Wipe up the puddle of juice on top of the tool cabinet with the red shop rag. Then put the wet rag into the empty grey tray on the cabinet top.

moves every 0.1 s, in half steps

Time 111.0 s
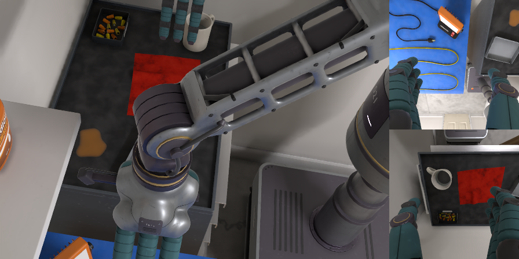C554 R522723512500600500490500401202t500381732i537616735m500616735r463616735e614571525 L509713340499600500510500599202t500620732i537383734m500383734r463383734e607576368

R503496503 L503496503t500499500i500501500m500501500r500501500
R510498509 L503498518500504500500t500494500i500506500m500506500r500506500
R520498517 L504500542500512500500t500488500i500512500m500512500r500512500
R530498524 L505504574500522500500t500489500i500512500m500512500r500512500
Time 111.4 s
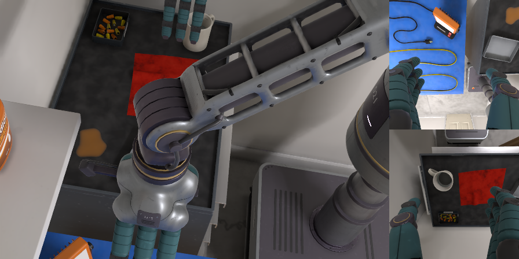C554 R524724513500600501490501401202t500381732i537616735m500616735r463616735e614571526 L509714344500600501514499599196t500614732i537390735m500390735r463390735e607576369

R531494528 L509506598498528501500t500490500i500511500m500511500r500511500
R532496525 L509510614498532501500t500493500i500511500m500511500r500511500
R532496524 L508512618500534500500t500494500i500511500m500511500r500511500
R532496524 L508514616500534500500t500494500i500511500m500511500r500511500
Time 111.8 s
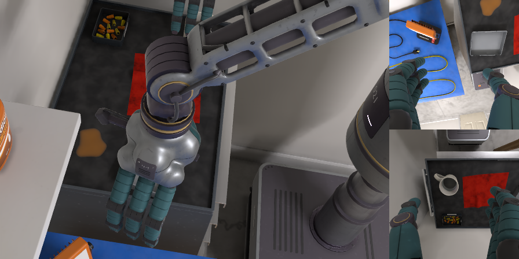C554 R530723519499600500490500401202t500381732i537616735m500616735r463616735e619567529 L510717368499600500538500592168t500602733i537406735m500406735r463406735e607572376

R532498524 L507514614500534500500t500493500i500511500m500511500r500511500
R530496524 L508512616501534497500t500492499i500504500m500504500r500504500
R532496524 L508512616501534497500t500492499i500505500m500505500r500504500
R532496524 L508512616502534499500t500491499r500502500
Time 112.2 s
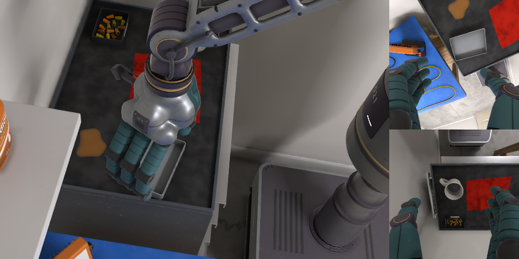C554 R536723524499600500490500401202t500381732i537616735m500616735r463616735e622565532 L511720391500600499560501580152t500593732i537413735m500413735r463413735e605571384

R532498525 L508512616503534501500t500500501
R532496525 L510512615500534500500t500491501i500508500m500508500r500508500
R532496524 L510512615500534500500t500497500i500501500m500501500r500501500e477518538
R529496523 L508512616502534499500t500493500i500502500m500502500r500503500e477520538
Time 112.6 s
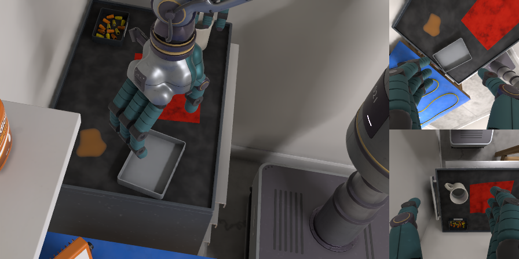C554 R542723529499600500490500401202t500381732i537616735m500616735r463616735e626562535 L512724415500600499578501563141t500587733i537418735m500418735r463418735e602572393

R529498523 L509514614502534499500t500500499i500496500m500496500r500497500e476522541
R522498517 L507516614503534501500
L509518614503534501500
R504496500 L508522612503534501500i500499500m500499500
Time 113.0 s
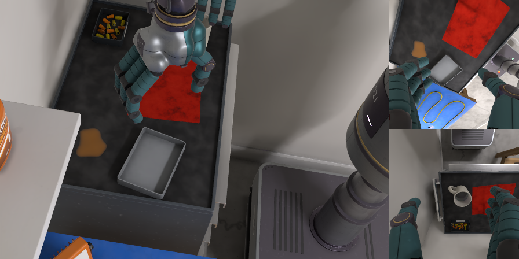C554 R545724532499600500490500401202t500381732i537616735m500616735r463616735e629561537 L513727436500600499590500544144t500587732i537415735m500415735r463416735e598575402

L507528610500534500500
L506534608501534502500
L506540608503532501500
R502496499 L509544603503532501500
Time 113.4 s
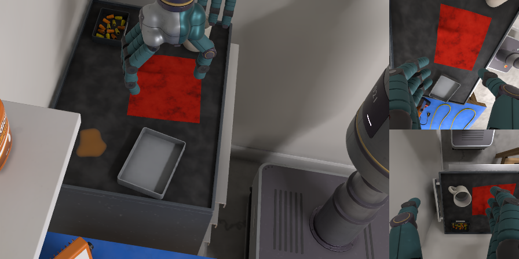C554 R545723531500600500490500401202t500381732i537616735m500616735r463616735e629561537 L514736461501600499598499518144t500587732i537415735m500415735r463416735e593582414

L508548596501532502500
L506542582502528504500
L507532562503522503500
L504516535503512503500
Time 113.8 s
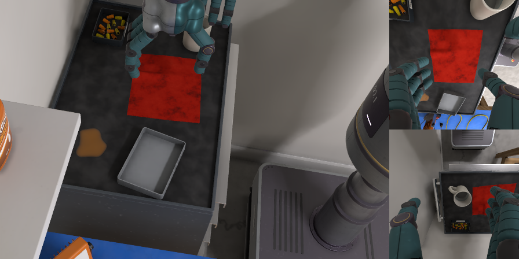C554 R545724532500600500490500401202t500381732i537616735m500616735r463616735e629561537 L515744476501600499600499501144t500587732i537415735m500415735r463416735e588591424

L503504512
L501496497503500501500
hold
hold
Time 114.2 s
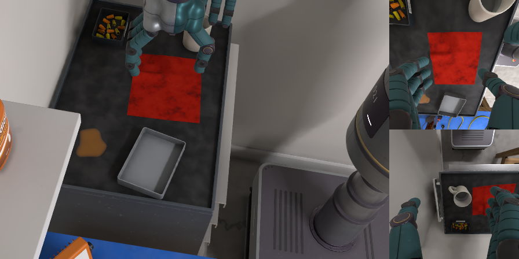C554 R545723532500600500489500401202t500381732i537616735m500616735r463616735e629561537 L515745478500600500600500498144t500587732i537415735m500415735r463416735e588592425

hold
hold
R504496498
R505494496 L502494495
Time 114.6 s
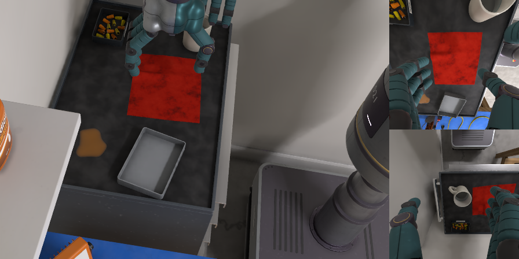C554 R545723532500600500490500401202t500381732i537616735m500616735r463616735e629561537 L515745478500600500600500499144t500587732i537415735m500415735r463416735e588592425

L504494494
L503494497
hold
R501496497
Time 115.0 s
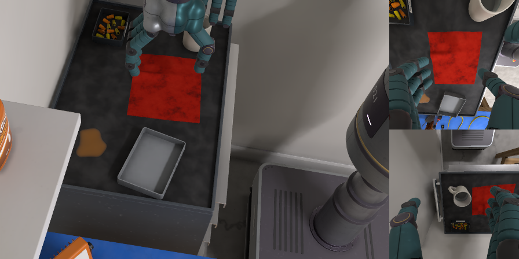C554 R546723531500600500490500401202t500381732i537616735m500616735r463616735e629560537 L515744478500600500600500499144t500587732i537415735m500415735r463416735e588591424

Lt500498500i500501500m500501500r500501500
L503514497t500494500i500505500m500505500r500505500
L504536494501500502500t500495500
L506562493i500505500m500505500r500505500
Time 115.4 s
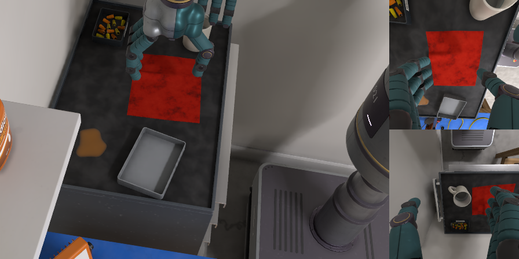C554 R545723531500600500490500401202t500381732i537616735m500616735r463616735e629560537 L515750477500600500600500499136t500583732i537419735m500419735r463420735e587593425

L504572494500500504500t500498500i500505500m500505500r500505500e477546512
L505566496i500505500m500505500r500505500
L503548497t500498500i500505500m500505500r500505500
R504496498 L501534497t500496500i500505500m500505500r500505500
